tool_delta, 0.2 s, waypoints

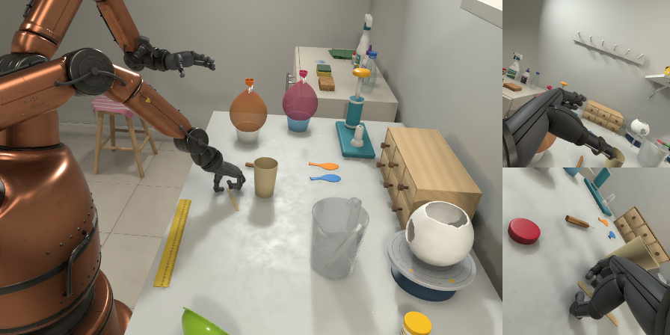R -41 673 957, 0 100 2, 95 0 30, 16, tips 13 18 90, 14 57 91, 5 37 63, -8 34 56. L -145 376 1149, 58 19 -79, -81 23 -54, 81, tips 13 10 103, 18 -89 104, 3 -89 105, -11 -90 102. Camera 670, 2 53 85, 100 -3 0

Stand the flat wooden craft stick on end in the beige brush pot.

R499499502501500500494t501504500i500497501m500500500r500500500 L500500500
